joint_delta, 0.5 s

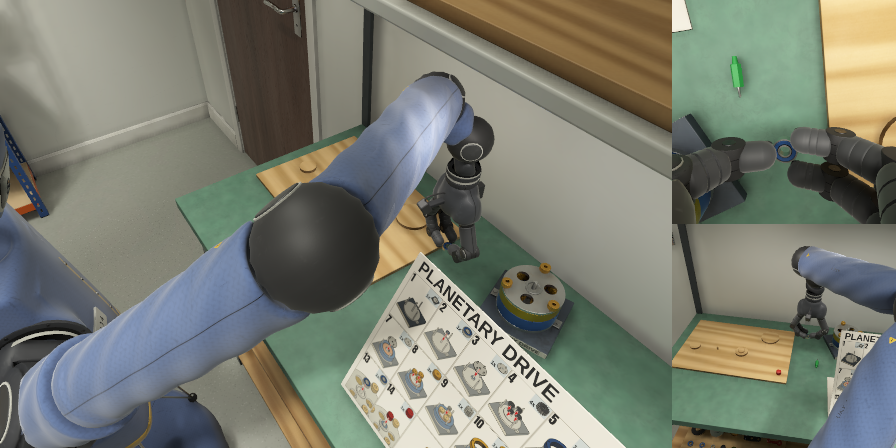R joints 141 26 -138 91 -69 43 63, 815 -257 88, 0 0 -100, 15 99 0, 10, tips 0 -18 159, 15 14 159, -15 14 159. Torso joints 340. Base. Camera 293 -747 844, 34 62 -71, 87 -49 -2

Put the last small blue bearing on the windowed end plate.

R501499455441487523211490t500505497i500496499m500496499 B500500500
